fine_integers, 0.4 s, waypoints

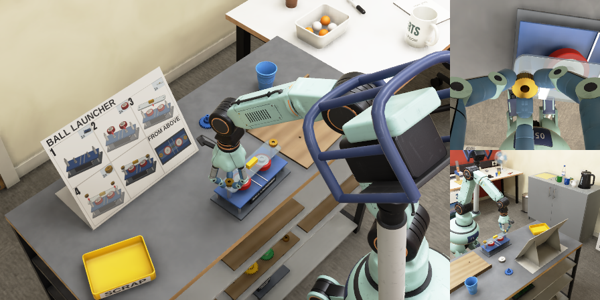R 428 -4 119, -1 1 -100, -57 -82 0, 20, tips 0 -18 146, 16 9 145, -16 9 146. Base. Camera -67 864 1367, 34 -58 -75, -87 -49 -2
42767,-389,11939,-29941,9329,144,2030,0,-1830,14598,1577,902,14542,-1577,863,14581,0,0,0

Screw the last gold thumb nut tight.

42786,-407,12020,-24361,19767,186,627,0,-1428,14497,1070,707,14339,-1084,563,14381,-7,-7,0
